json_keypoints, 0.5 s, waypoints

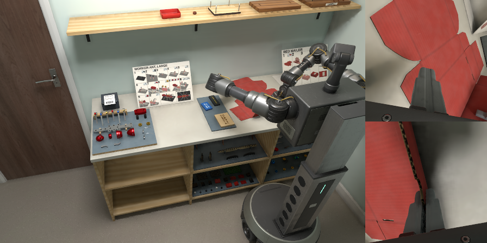R 465 -37 853, 30 6 -95, -94 -17 -31, 3. L 686 184 898, 25 -76 -59, -49 -63 60, 0. Base. Camera -801 983 2037, 72 -20 -66, -27 -96 0
{"right": {"points": [428.9, -44.9, 967.1, 475.4, -35.4, 856.3, 454.2, -39.4, 849.4]}, "left": {"points": [655.7, 275.2, 969.2, 681.1, 177.3, 903.9, 691.0, 189.9, 891.9]}, "base": [0.0, 0.0, 0.000]}

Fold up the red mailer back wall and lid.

{"right": {"points": [429.2, -44.8, 967.2, 474.3, -35.8, 856.0, 455.6, -39.3, 849.9]}, "left": {"points": [670.2, 289.7, 942.8, 694.8, 186.3, 886.3, 710.1, 196.7, 877.5]}}
